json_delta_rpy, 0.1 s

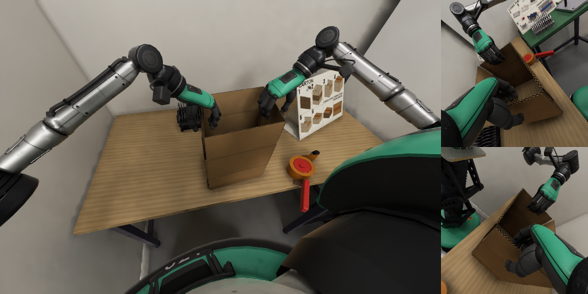R 396 -366 1091, 0 0 -100, 9 100 0, 36, tips 15 21 124, 21 72 126, 4 72 125, -13 73 121, -28 75 109. L 425 -122 1094, 0 0 -100, 9 100 0, 36, tips 15 -21 125, 21 -72 125, 4 -72 125, -12 -73 121, -28 -94 108. Base. Camera 86 -31 1409, 59 -26 -76, -39 -92 1

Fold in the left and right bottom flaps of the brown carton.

{"right": {"position": {"x": 0.4, "y": 0.9, "z": 15.0}}, "left": {"position": {"x": -0.4, "y": -0.9, "z": 14.0}, "little": {"little_x": 0.0, "little_y": 1.3, "little_z": -0.4}}}
